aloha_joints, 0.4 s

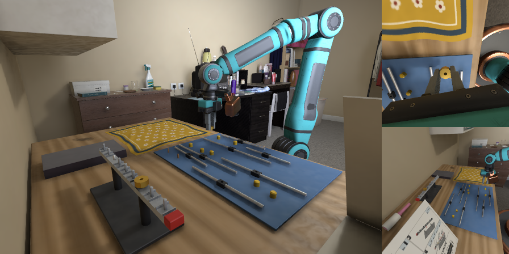R joints 39 -14 129 0 65 -124, 388 -265 60, 0 0 -100, -100 9 0, 24. Base. Camera 1112 200 303, -75 -60 -27, -62 79 -3
[0.683, -0.237, 2.250, 0.005, 1.127, -2.170, 0.22, 0.000, 0.000, 0.000]

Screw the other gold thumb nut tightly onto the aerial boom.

[0.602, -0.195, 2.074, 0.004, 1.263, -2.088, 0.01, 0.000, 0.000, 0.000]
